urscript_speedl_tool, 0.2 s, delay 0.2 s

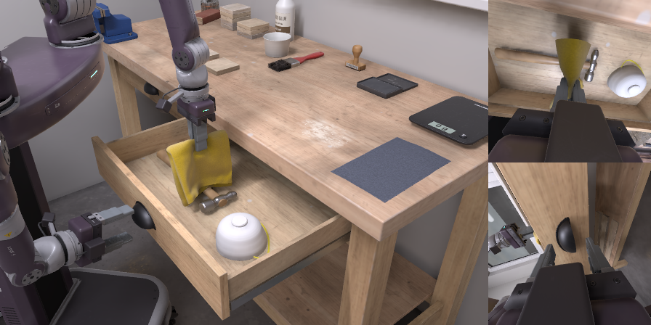R -275 654 769, 67 20 72, -17 98 -12, 62. L -121 556 950, 0 100 0, 58 0 -81, 12. Camera 703, -1 54 84, 100 2 0

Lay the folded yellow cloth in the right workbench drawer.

speedl(in_tool([0.000, 0.000, 0.000, 0.00, 0.00, 0.00]), a=5) # right
rq_move(88) # right
speedl(in_tool([-0.004, -0.118, 0.107, 0.00, 0.00, 0.00]), a=5) # left
rq_move(238) # left
